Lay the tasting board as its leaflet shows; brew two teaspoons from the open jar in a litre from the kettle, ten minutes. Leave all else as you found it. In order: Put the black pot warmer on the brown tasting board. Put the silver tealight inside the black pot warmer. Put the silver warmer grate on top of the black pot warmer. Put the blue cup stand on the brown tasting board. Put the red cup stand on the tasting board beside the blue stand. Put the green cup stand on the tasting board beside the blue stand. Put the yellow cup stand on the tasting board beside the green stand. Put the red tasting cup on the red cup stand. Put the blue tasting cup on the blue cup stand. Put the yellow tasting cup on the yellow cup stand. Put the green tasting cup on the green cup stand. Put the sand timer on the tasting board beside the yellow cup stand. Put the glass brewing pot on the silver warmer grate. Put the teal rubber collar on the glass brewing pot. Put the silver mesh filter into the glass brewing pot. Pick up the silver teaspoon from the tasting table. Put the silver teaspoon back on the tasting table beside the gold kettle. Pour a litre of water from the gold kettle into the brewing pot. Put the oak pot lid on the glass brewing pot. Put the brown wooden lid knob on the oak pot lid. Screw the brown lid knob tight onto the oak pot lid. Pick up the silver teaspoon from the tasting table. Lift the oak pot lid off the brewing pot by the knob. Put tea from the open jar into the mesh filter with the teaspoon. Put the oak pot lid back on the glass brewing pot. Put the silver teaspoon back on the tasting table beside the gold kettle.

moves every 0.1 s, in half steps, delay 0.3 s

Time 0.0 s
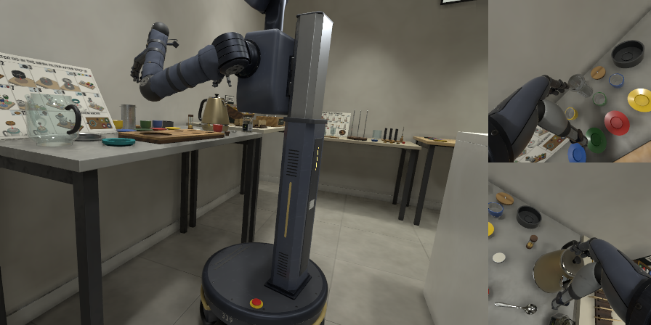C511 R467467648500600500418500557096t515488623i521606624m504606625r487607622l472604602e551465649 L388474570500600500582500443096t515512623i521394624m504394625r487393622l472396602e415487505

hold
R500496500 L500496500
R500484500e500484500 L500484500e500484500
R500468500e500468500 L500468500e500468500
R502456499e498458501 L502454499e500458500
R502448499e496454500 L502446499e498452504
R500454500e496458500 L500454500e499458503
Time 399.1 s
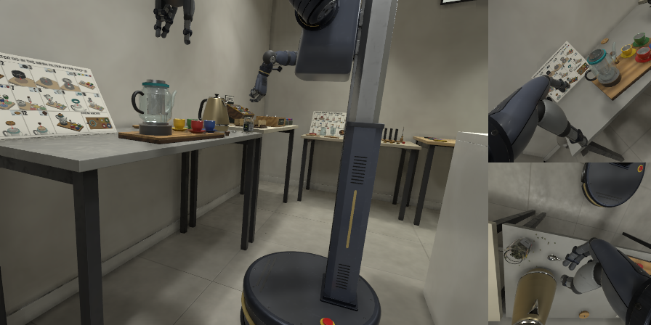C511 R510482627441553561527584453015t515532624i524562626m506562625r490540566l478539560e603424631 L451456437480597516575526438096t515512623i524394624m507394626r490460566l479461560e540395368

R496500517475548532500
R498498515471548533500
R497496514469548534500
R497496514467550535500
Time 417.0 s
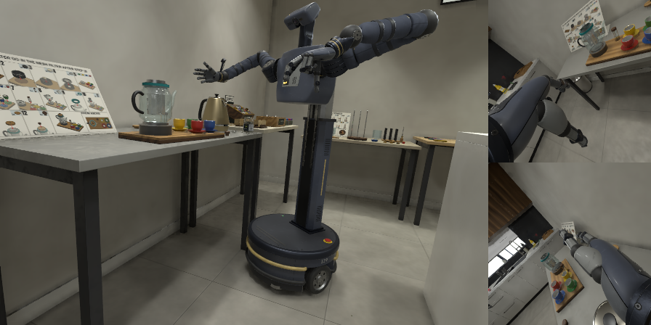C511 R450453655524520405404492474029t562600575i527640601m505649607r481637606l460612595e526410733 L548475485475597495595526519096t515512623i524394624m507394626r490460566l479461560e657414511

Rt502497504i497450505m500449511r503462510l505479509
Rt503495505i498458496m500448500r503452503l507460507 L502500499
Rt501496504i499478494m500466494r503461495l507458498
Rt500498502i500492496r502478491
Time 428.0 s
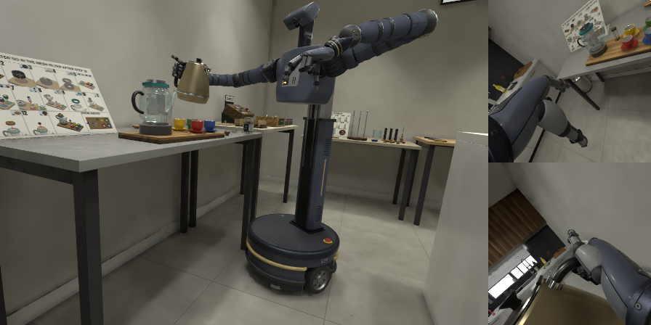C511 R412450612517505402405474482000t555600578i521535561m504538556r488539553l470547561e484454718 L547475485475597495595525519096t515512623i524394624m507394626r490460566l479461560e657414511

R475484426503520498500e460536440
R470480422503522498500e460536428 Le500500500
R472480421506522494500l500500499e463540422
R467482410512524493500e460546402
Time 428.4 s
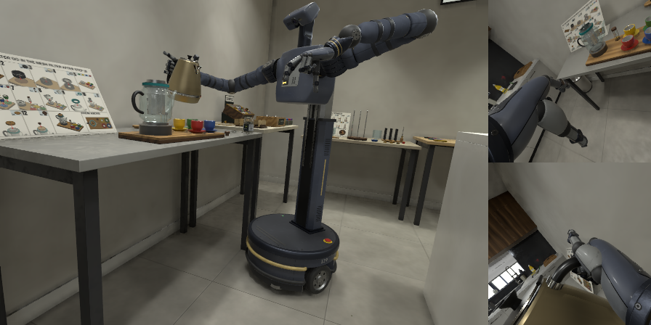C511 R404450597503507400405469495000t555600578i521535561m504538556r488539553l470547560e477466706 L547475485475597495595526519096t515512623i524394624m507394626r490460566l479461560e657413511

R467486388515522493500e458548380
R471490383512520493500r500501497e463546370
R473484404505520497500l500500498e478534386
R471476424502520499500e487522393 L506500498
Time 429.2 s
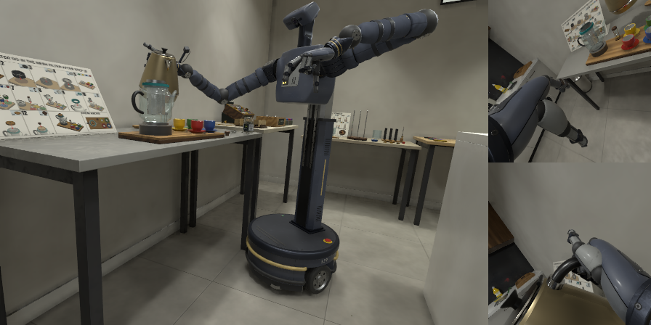C511 R386449564473513405409463521000t555600578i521534561m504538556r488539552l470547560e468483663 L547475485475597495595525520096t515512623i524394624m507394626r490460566l479461560e657414511

R479478433501516497500e511484401
R491478451498512497500e511484427
R501474476e507486458
R508472495497502495500e500488486
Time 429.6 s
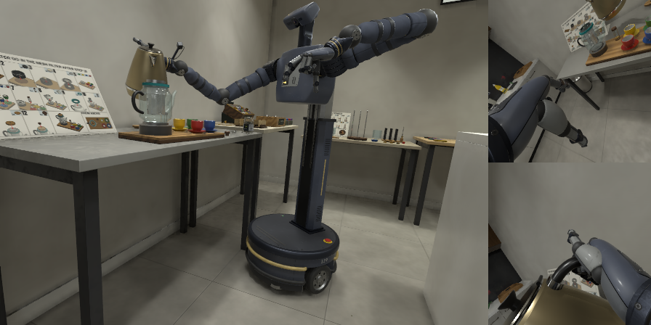C511 R379449549460514409414459531000t555600578i521535561m504538556r488539552l470546560e470483640 L547476485475597495595525520096t515512623i524394624m507394626r490460566l479461560e657414511

Re497490499
Re496492505
R506486498496500493500e496492505
R506482498493500493500e495490503
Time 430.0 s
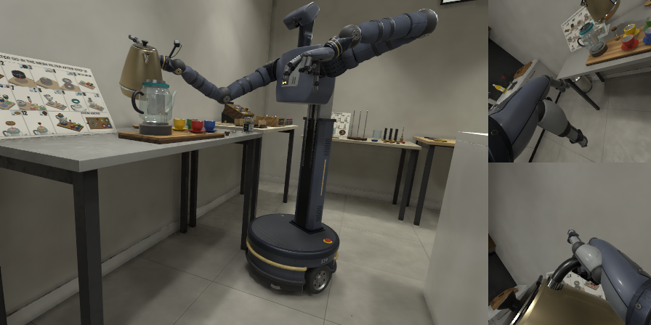C511 R378447546457513410416458534000t555600578i521535561m504538556r488539552l470546560e471482634 L547475485475597495595525519096t515512623i524394624m507394626r490460566l479461560e657414511

R507480500496500493500e496490505
Re496490505
Re496492505
R507484503496500493500e495492508
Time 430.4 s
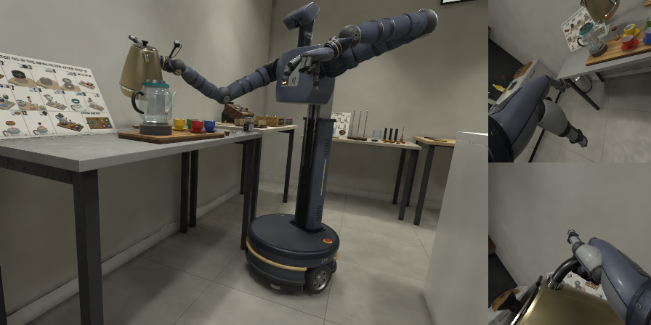C511 R378447545457511410416459535000t555600578i521535560m504538556r488539552l470546560e471482633 L547475485475597495595525519096t515512623i524394624m507394626r490460566l479461560e657414511

Re496492505
Re497492502
Re494490506
Re494490506
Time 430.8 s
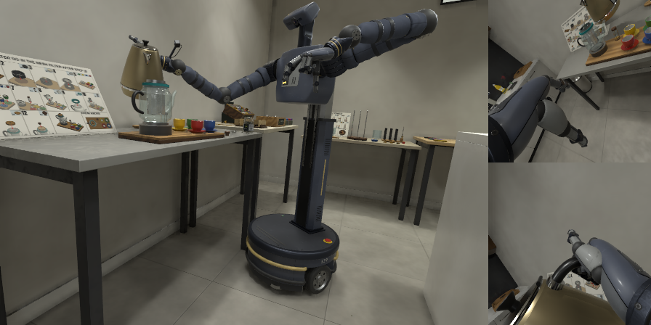C511 R378447546457511410416459535000t555600578i521534560m504538555r488539552l470546560e471482634 L547475485475597495595525519096t515512623i524394624m507394626r490460566l479461560e657414511

Re494490506
Re496492505
Re497492502
R510482501e494490509
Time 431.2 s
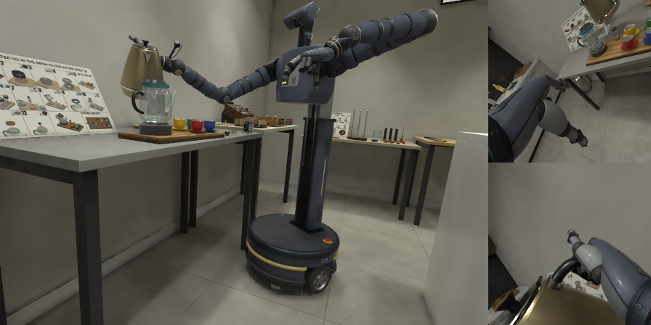C511 R378447546457511410416459535000t555600578i521534560m504538555r488539552l470546560e471482634 L547475485475597495595525519096t515512623i524394624m507394626r490460566l479461560e657414511

R516480495500498493500e493488511
R519476493503498493500e491486508
R520474490504498495500e489484509
R521474489508498497500e487480513
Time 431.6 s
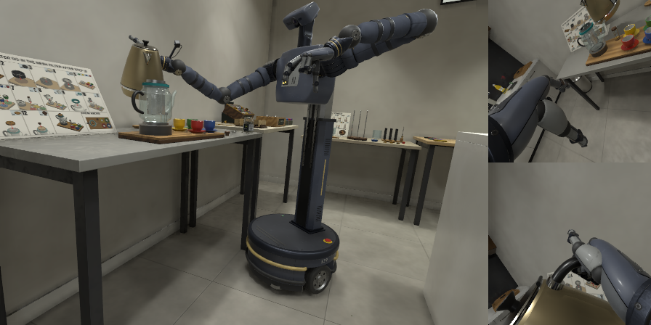C511 R379448545458512410415459534000t555600578i521534560m504538555r488539552l470546560e471482634 L547475485475597495595525519096t515512623i524394624m507394626r490460566l479461560e657414511

R521474489510498496500e487478513
R522474491510498496500e490480514
R522474491509496499500e489480512
R520476490511496498500e487476513
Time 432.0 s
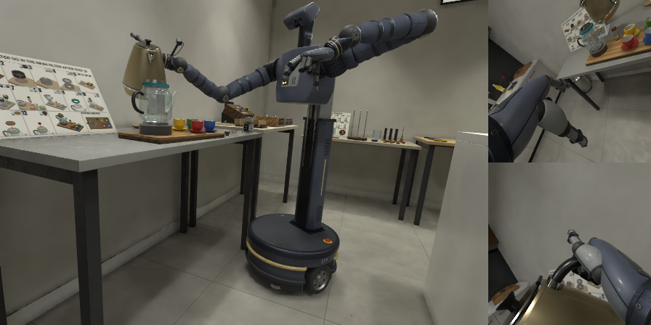C511 R381446542459516410416456531000t555600578i521535560m504538555r488539552l470546560e470481635 L547475485475597495595525519096t515512623i524394624m507394626r490460566l479461560e657414511

R516478495511498498500e488478510
R512476497510500501500e489478509
R508476497510500501500e488476507
R507478500509500499500e489478509
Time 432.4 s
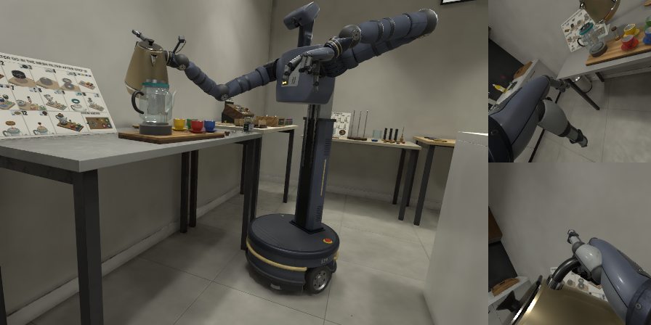C511 R385445539460523411417450525000t555600578i521535560m504538555r488539552l470546560e468478636 L547475485475597495595525519096t515512623i524394624m507394626r490460566l479461560e657414511

R508482502508500497500e491482508
Re493484507
R510480501502500496500e493486504
Re494486506
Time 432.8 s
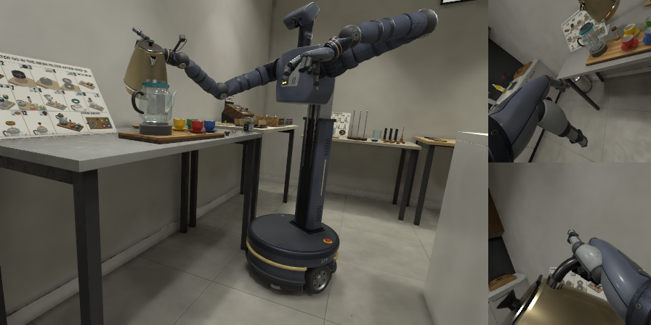C511 R385444539459527413419446522000t555600578i521535560m504538555r488539552l470546560e467476637 L547475485475597495595525519096t515512623i524394624m507394626r490460566l479461560e657414511

R507484500e495486503
Re496488505
Re496490505
Re494486509
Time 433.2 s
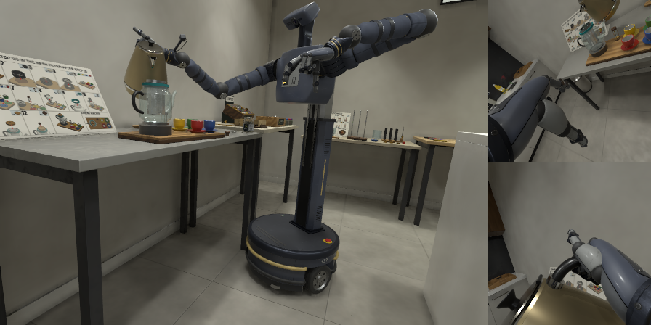C511 R385444538459527413420444521000t555600578i521535560m504538555r488539552l470546560e467476637 L547475485475597495595525519096t515512623i524394624m507394626r490460566l479461560e657414511

Re493484507
R505484504504500495500e494486506
R505482504505500497500e496488505
R504482502505500497500e493484504
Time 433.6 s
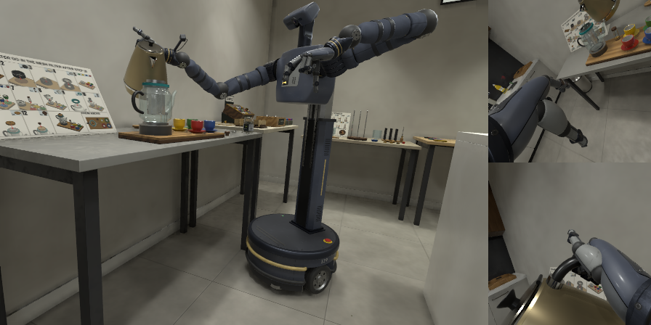C511 R385444538458527413420444521000t555600578i521535560m504538555r488539552l470546560e467476637 L547475485475597495595525519096t515512623i524394624m507394626r490460566l479461560e657414511

R506482501505500497500e491480508
R507482500506500498500e491480508
R509480499506500498500e494482509
R512480500508500497500e493482507
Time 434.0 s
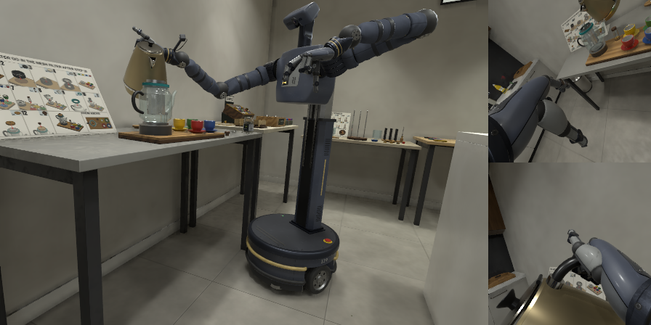C511 R385444538458529414420443520000t555600578i521535560m505538555r488539552l470546560e467475637 L547475485475597495595525519096t515512623i524394624m507394626r490460566l479461560e657414511

R510480501508500497500e493482507
R509482499506500498500e492480505
R509482499508500497500e493480507
R509480499509500499500e493480507
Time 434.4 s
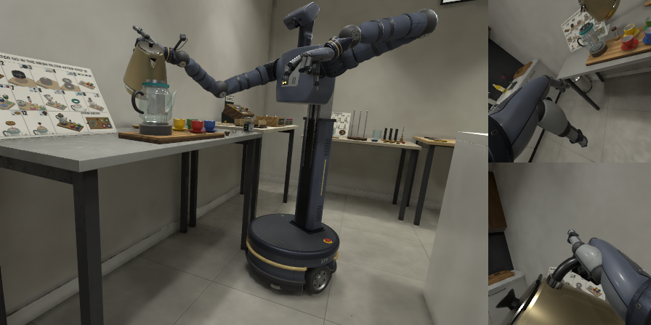C511 R385444537458531415422440517000t555600578i521535560m505538555r488539552l470546560e466474637 L547475485475597495595525519096t515512623i524394624m507394626r490460566l479461560e657414511

R510478501507500500500e490478506
R509478499509500499500e492478505
R509480499508500497500e492478505
R512480500508500497500e493480507
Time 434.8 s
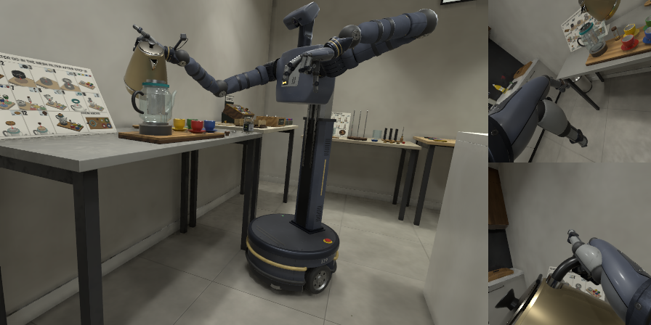C511 R386443536457533416424437514000t555600578i521535560m505538555r488539552l470546560e465473637 L547475485475597495595525519096t515512623i524394624m507394626r490460566l479461560e657414511

R512480500509500499500e492478510
R509478499509500499500e492476505
R509482499509502499500e493478507
R511482498509500499500e492478505
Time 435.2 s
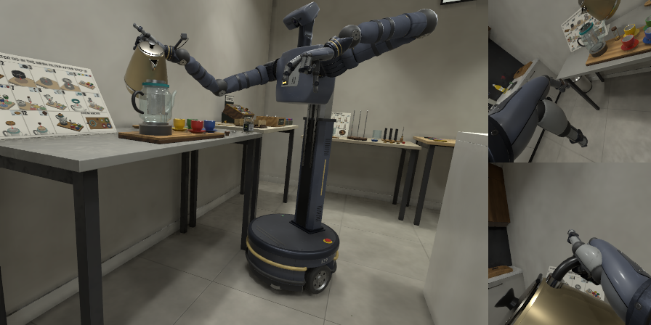C511 R387443535456536418425435511000t555600578i522535560m505538555r488539552l470546560e465471637 L547475485475597495595525519096t515512623i524394624m507394626r490460566l479461560e657414511

R512480500509500499500e492478505
R512478500509500499500e494480506
R510480501509500499500e493480504
R509482499511500498500e493478504
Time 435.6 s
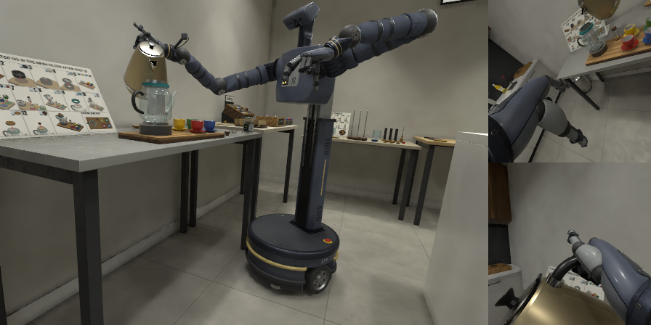C511 R387443534455538419427432509000t555600578i522536560m505538555r488539552l471546560e464470637 L547475485475597495595525519096t515512623i524394624m507394626r490460566l479461560e657414511

R511482498511500498500e492476505
R511480498509500499500e492474505
R510478501509500499500e494478506
R508480502e494480506
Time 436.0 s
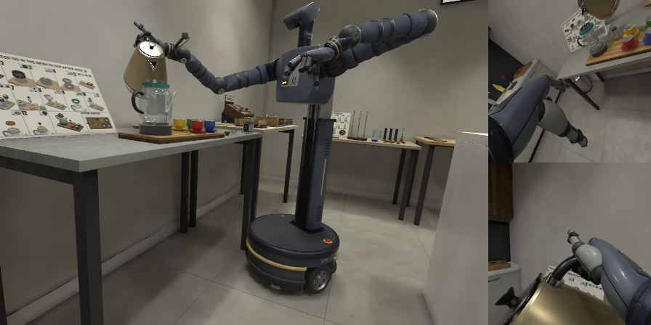C511 R388443533454541421428430506000t555600578i522536560m505538555r488539552l471546560e464469636 L547475485475597495595525519096t515512623i524394624m507394626r490460566l479461560e657414511

R508484502506500498500e493480507
Re494484506
Re494482506
Re494482506
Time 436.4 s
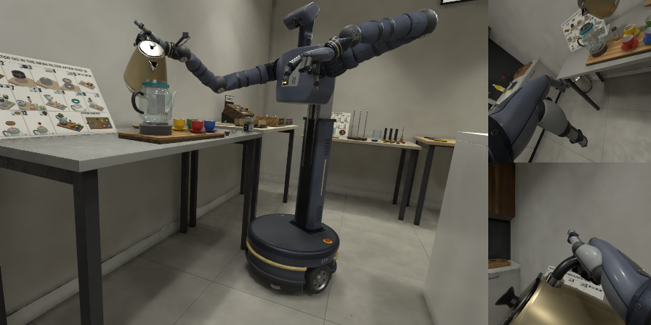C511 R388442532453542422430429504000t555600578i522536560m505538555r488539552l471546560e464468636 L547475485475597495595525519096t515512623i524394624m507394626r490460566l479461560e657414511

Re494484506
Re494484506
Re494482506
Re494482506
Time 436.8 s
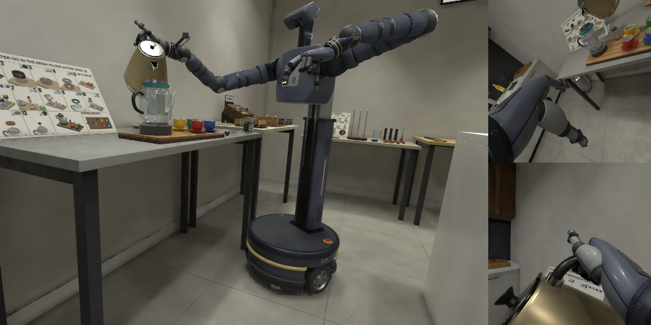C511 R388442533453541422430429504000t555600578i522536560m505538555r488539552l471546560e464468636 L547475485475597495595525519096t515512623i524394624m507394626r490460566l479461560e657414511

Re494484506
Re494484506
Re494482506
R507484503505500497500e494482506
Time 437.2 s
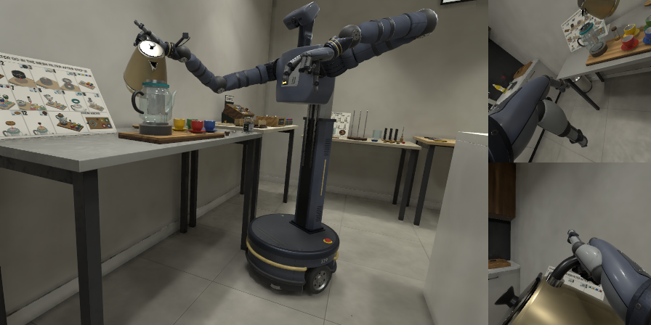C511 R388442533453541422430429504000t555600578i522536560m505538555r488539552l471546560e464468636 L547475485475597495595525519096t515512623i524394624m507394626r490460566l479461560e657414511

R508486502506500498500e495484508
R508486502509498499500e495484508
R509484499510498501500e493480507
R511482498510500501500e493476507
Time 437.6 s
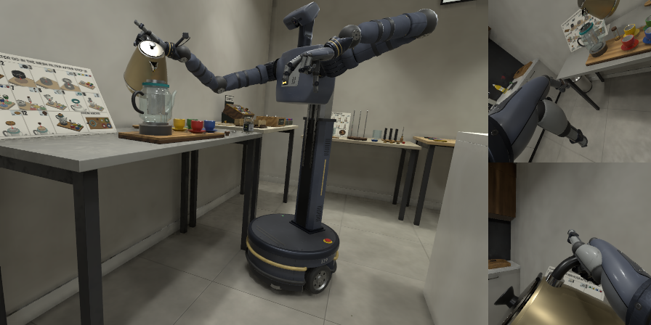C511 R388442532453541422431428504000t555600578i522536560m505538555r488539552l471546560e464468636 L547475485475597495595525519096t515512623i524394624m507394626r490460566l479461560e657414511

R512480500510500501500e494476509
R512478500511500503500e493474507
R511480498513500501500t503499500e492472505
R511480498513500501500t506498501e492472505
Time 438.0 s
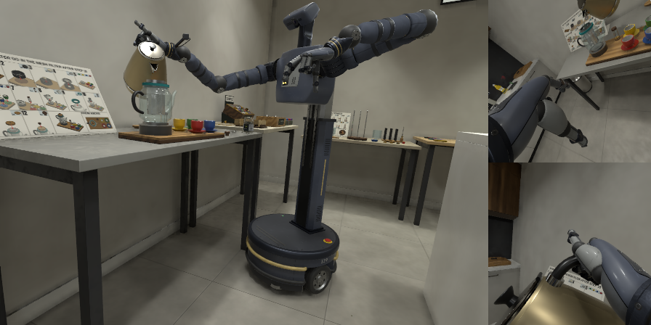C511 R388442531452543423432426501000t555600578i522536560m505538555r488539552l471546560e464467636 L547475485475597495595525519096t515512623i524394624m507394626r490460566l479461560e657414511

R512478497513500501500t508497501e492470505
R512478497512500500500e493472504
R513476499512500500500t504498501e494474506
R513476499513500501500l500501498e492472503
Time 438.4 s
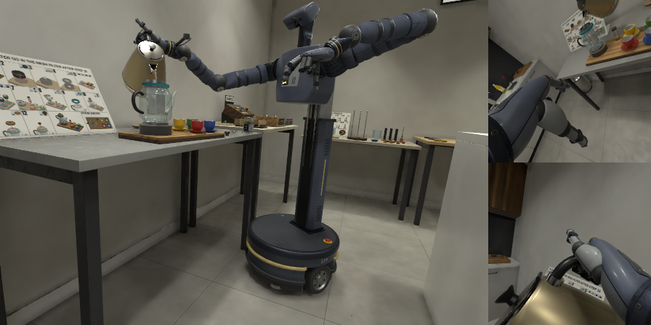C511 R389442530451545425435424497000t559599579i522536560m505538555r488539552l471546560e463466635 L547475485475597495595525519096t515512623i524394624m507394626r490460566l479461560e657414511

R511478498515500502500e493468507
R510480496514500500500e493468504
R511478498513500501500t499500500l500501498e494472502
R514476496513500501500e495472503
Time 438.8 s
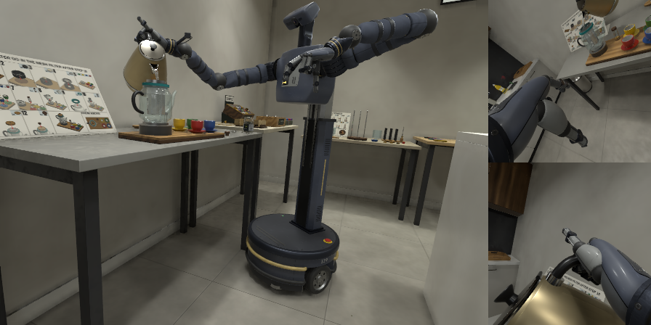C511 R390441529449547428438422492000t565596580i522537559m505539555r488539552l471545560e463463635 L547475485475597495595525519096t515512623i524394624m507394626r490460566l479461560e657414511

R514476496514500503500e493468504
R512478497514500503500e496472505
R512480500513500501500e494470506
R513478499514500500500r500502497e495470503
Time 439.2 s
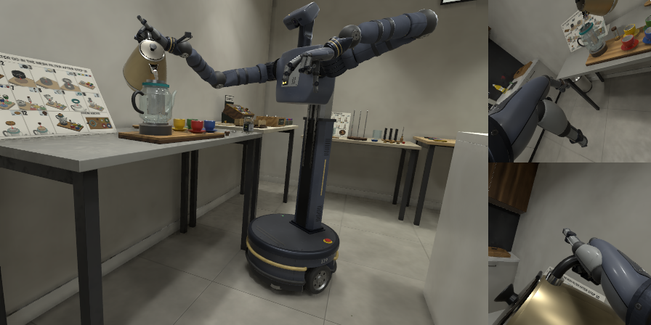C511 R391440527448549430440421488000t564596580i522537559m505539555r488539552l471545560e462461634 L547475485475597495595525519096t515512623i524394624m507394626r490460566l479461560e657414511

R512478497515500502500e496470500
R514478496514500503500e495468503
R514480496513500501500e497472502
R512480497514500500500l500501498e498474501
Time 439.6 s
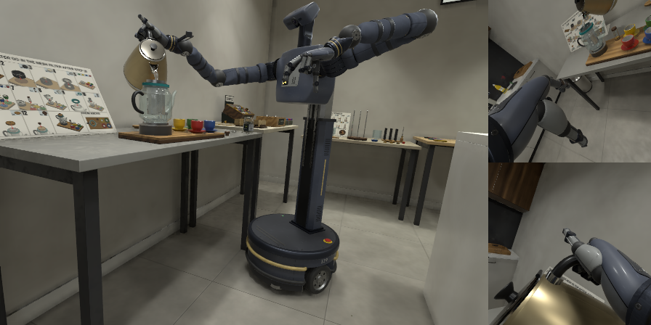C511 R391439526447551433442420485000t565596580i522537559m505539555r488539551l471545560e462459634 L547475485475597495595525519096t515512623i524394624m507394626r490460566l479461560e657414511

R512478497515500502500e496468500
R512478497517500504500e496468500
R512480497514500503500e497472499
R512480497514500503500e498472501
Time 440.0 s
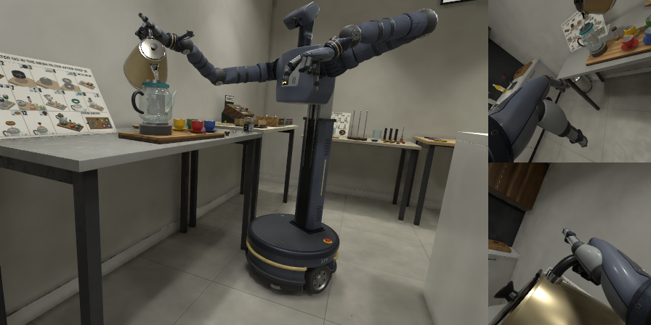C511 R393438525445553435445419481000t565596580i522537559m505539554r488539551l471545560e462458632 L547475485475597495595525519096t515512623i524394624m507394626r490460566l479461560e657414511

R514480496515500502500e498470501
R514480496515500502500e498470501
R514480496515500502500e498470501
R512480497517502504500e498470501
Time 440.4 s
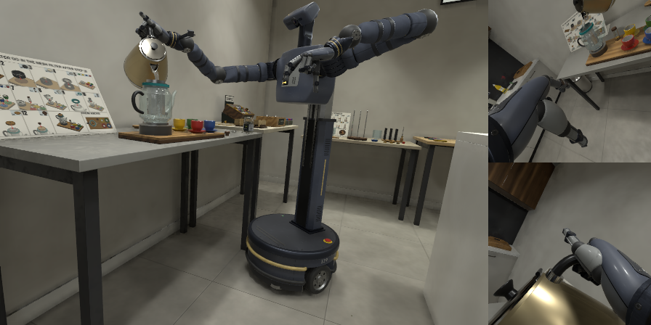C511 R393437523443554438448418476000t565596580i522538559m505539554r488539551l471544560e462455631 L547475485475597495595525519096t515512623i524394624m507394626r490460566l479461560e657414511

R512482497517500504500e497470499 Le499498498
R512480497517500504500e500470500
R512480497515500502500e497470499 Le498494497
R512484497515500502500e501472497
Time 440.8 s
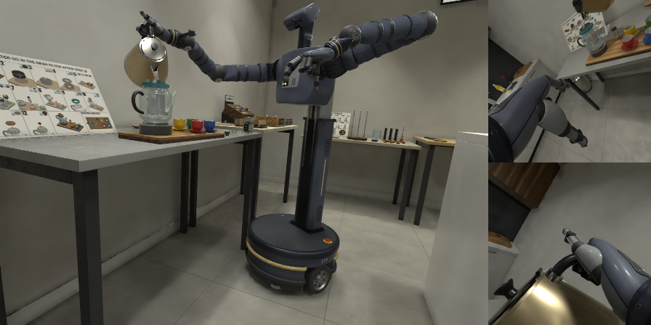C511 R394437522441555441450418472000t565596580i522538559m505539554r488538551l471544560e462453630 L547476485475597495595525520096t515512623i524394624m507394626r490460566l479461560e657415511

R513480494515500505500e501468497
R514484496517500504500i500502499l499502497e501474497
R514482496517500504500e501472497
R514480496517500504500e501468497
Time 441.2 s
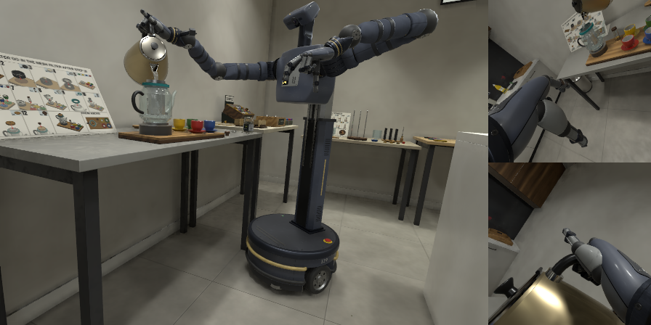C511 R395436520440557444453418467000t565596580i522538559m505539554r488538551l471544560e462450629 L547475485475597495595525519096t515512623i524394624m507394626r490460566l479461560e657414511

R512482497517500504500l500502497e502472499
R512484497517502504500e499474498
R512484497515502502500e499474498 Le498500501
R511480498513500501500e503474501
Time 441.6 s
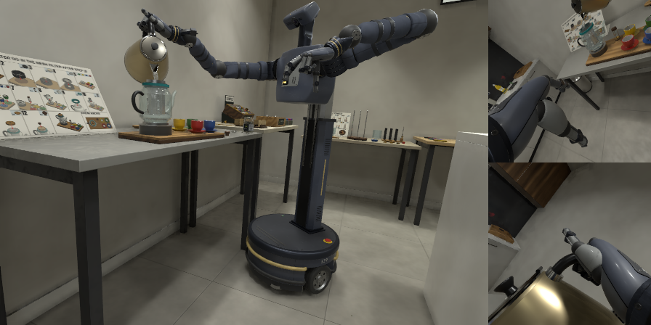C511 R396435518438557447456418463000t565596580i522539559m505539554r488538551l471544559e463449628 L547475485475597495595525519096t515512623i524394624m507394626r490460566l479461560e657414511

R512480500513500501500e498476501 Le498486497
Re502482503
Re499480503 Le499494498
Re498484504
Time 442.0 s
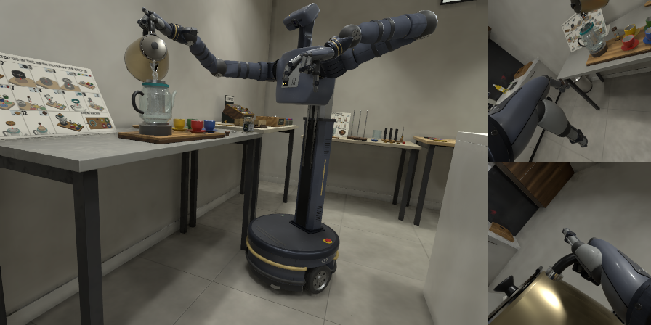C511 R397435517436558450458419460000t565596580i522539559m505539554r488538551l471543559e463447626 L547475485475597495595525519096t515512623i524394624m507394626r490460566l479461560e657415511

Re498482504
hold
hold
Rr500502497
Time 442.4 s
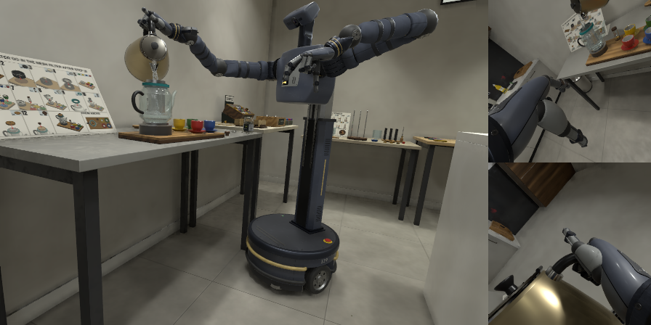C511 R397434517436558450458419460000t565596580i522539559m505539554r488538551l471543559e463447626 L547475485475597495595525519096t515512623i524394624m507394626r490460566l479461560e657414511

hold
hold
Rr499502497
hold
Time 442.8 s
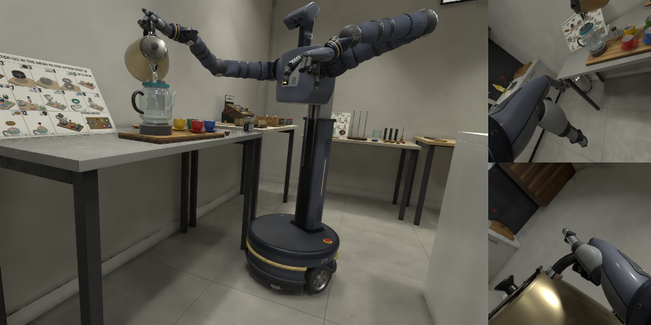C511 R397434517436558450458419459000t565596580i522539559m505539554r488538550l471543559e463447626 L547475485475597495595525519096t515512623i524394624m507394626r490460566l479461560e657414511

hold
hold
hold
hold
